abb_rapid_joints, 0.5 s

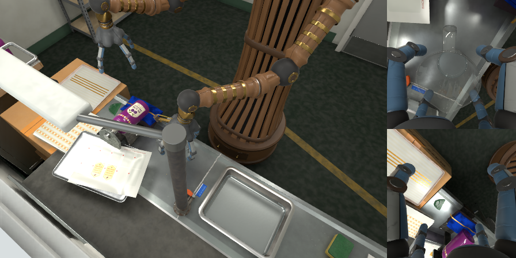R joints 72 37 -54 96 32 -116 -99, 584 -592 999, 0 0 -100, 0 100 0, 195, tips 0 -110 179, 109 0 179, 0 109 179, -109 0 179. L joints -10 38 -27 64 17 -89 103, 769 -84 893, 14 -11 -99, -36 -93 5, 145, tips 0 82 179, 83 0 179, 0 -82 179, -83 0 179. Torso joints 504. Camera 1185 262 1850, -45 -29 -84, -55 83 1
T_ROB_R: MoveAbsJ [72.1,36.8,-53.6,95.7,32.3,-115.6,-99.3], vmax, fine, tool0;
T_ROB_R: g_MoveTo 195.4;
T_ROB_R: Set_thumb [0.0,-109.6,178.9];
T_ROB_R: Set_index [109.4,-0.1,179.0];
T_ROB_R: Set_middle [0.0,109.4,179.0];
T_ROB_R: Set_ring [-109.4,-0.1,179.0];
T_ROB_L: MoveAbsJ [-9.9,37.8,-26.7,64.4,16.8,-88.7,103.4], vmax, fine, tool0;
T_ROB_L: g_MoveTo 145.0;
T_ROB_L: Set_thumb [0.0,82.4,178.8];
T_ROB_L: Set_index [83.0,0.1,179.2];
T_ROB_L: Set_middle [-0.1,-82.2,179.1];
T_ROB_L: Set_ring [-82.6,-0.4,178.8];
Set_torso [503.6];

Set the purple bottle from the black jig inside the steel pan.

T_ROB_R: MoveAbsJ [72.0,36.9,-53.6,95.8,32.4,-115.7,-99.3], vmax, fine, tool0;
T_ROB_R: Set_ring [-109.3,-0.1,179.0];
T_ROB_L: MoveAbsJ [-10.3,39.0,-24.7,73.7,17.8,-96.8,112.4], vmax, fine, tool0;
T_ROB_L: g_MoveTo 145.5;
T_ROB_L: Set_thumb [0.0,83.0,178.7];
T_ROB_L: Set_index [82.5,0.2,179.2];
T_ROB_L: Set_middle [-0.2,-82.2,178.9];
T_ROB_L: Set_ring [-82.2,-0.5,178.6];
Set_torso [502.4];
